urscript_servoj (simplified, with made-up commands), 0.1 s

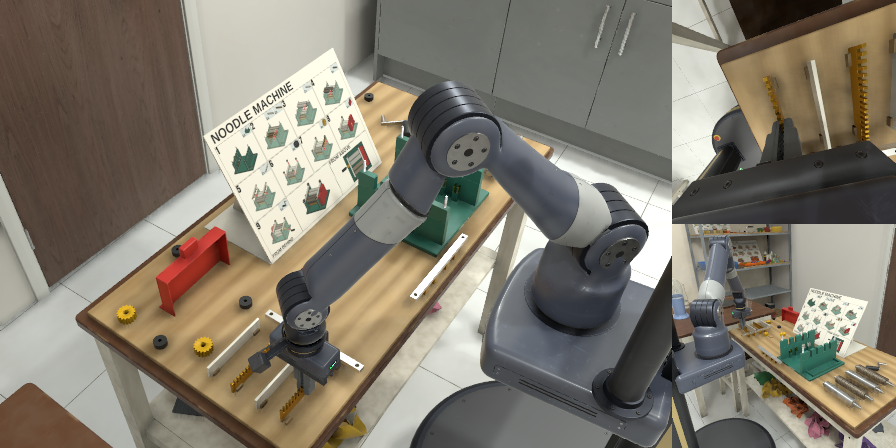R joints -44 54 84 0 42 -39, 402 336 801, 0 0 -100, 99 -10 0, 4. Torso joints 505. Base. Camera 46 876 1791, 35 -63 -69, -87 -50 1
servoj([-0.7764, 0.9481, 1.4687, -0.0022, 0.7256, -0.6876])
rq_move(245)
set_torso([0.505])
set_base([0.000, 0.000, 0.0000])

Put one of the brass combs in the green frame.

servoj([-0.7768, 0.9383, 1.4686, -0.0023, 0.7366, -0.6874])
rq_move(254)
set_base([0.000, 0.000, 0.0003])
